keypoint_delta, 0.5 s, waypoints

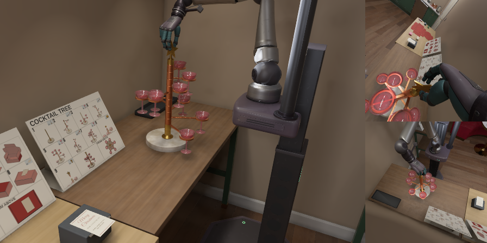R -35 282 1468, 0 100 -1, -57 0 -82, 26, tips 16 27 123, 23 68 125, 6 68 124, -10 40 65, -21 39 59. Base. Camera 775, 2 41 91, 100 -6 0

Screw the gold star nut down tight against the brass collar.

R500500500492500489508500512t499505501i500490501m500492501r500500501l500500500 B500500500
